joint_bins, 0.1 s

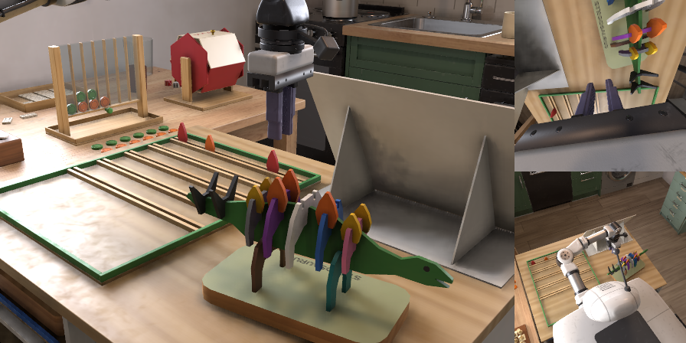R joints -6 106 91 94 74 88 0, 639 -358 221, 0 0 -100, -100 -5 0, 21. Torso joints 649. Base. Camera -56 -838 487, 74 56 -37, 60 -80 0

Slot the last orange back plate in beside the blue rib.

119 127 128 128 129 128 138 48 128 128 128 128
